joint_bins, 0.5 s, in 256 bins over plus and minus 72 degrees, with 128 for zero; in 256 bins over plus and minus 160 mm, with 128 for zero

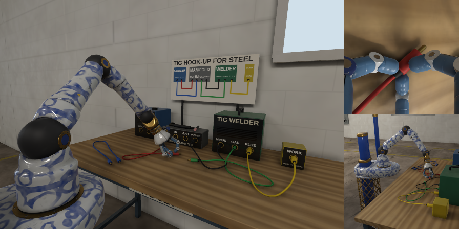R joints -19 45 -29 101 -28 25 150, 596 -152 867, 24 -52 -82, -62 -73 28, 15, tips 0 -13 132, 16 9 132, -12 8 132. Torso joints 516. Base. Camera -220 -471 1216, 92 37 -15, 38 -93 2

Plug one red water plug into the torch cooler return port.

129 126 130 128 125 130 130 0 128 128 129 128 128 129 128 128 128 127 128 128 128
